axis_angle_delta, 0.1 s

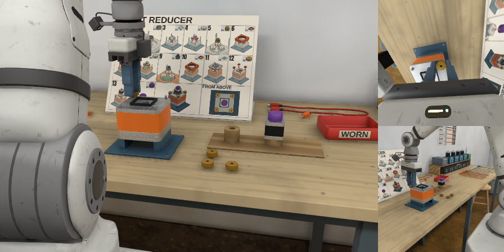R 538 90 120, 0 1 -100, 99 -11 0, 24. Base. Camera -222 -220 334, 91 21 -35, 22 -97 -1

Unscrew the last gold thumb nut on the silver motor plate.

position: 0.1 -0.2 0.1; rotation: -0.02 -0.01 1.00 28.0; gripper: 2.0
base: 0.0 0.0 0.0
